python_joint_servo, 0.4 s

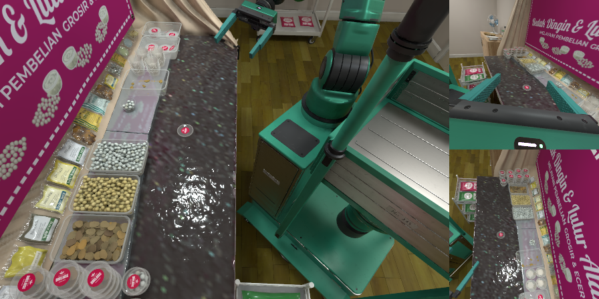R joints 55 27 39 140 -65 39 98, 562 127 239, -19 94 -29, 98 21 2, 128. Camera 52 652 711, 40 -38 -83, -68 -73 1
arm.servo_j([0.954, 0.467, 0.676, 2.440, -1.140, 0.672, 1.708])
arm.gripper.move(0.128)

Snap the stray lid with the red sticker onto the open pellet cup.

arm.servo_j([0.842, 0.402, 0.691, 2.449, -1.016, 0.558, 1.775])
arm.gripper.move(0.111)
